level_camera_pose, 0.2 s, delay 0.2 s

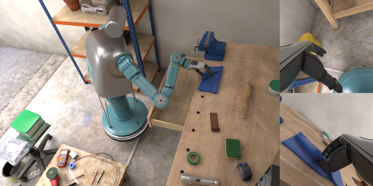R 242 1045 966, 46 87 -19, 80 -50 -33, 14, tips 15 32 124, 21 61 125, 4 63 125. L -209 1424 1231, -26 96 -11, -88 -29 -38, 96, tips 15 12 123, 21 -106 124, 4 -106 125. Camera 1960, -13 76 64, 98 17 0
R560761492546587481580450467014t500500500i500500500m500500500 L448856558474596489412471462096t500500500i500500500m500500500

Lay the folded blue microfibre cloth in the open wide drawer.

R561752492540590483583457465037t500488500i500512500m500511499 L448856558474596489412472462096
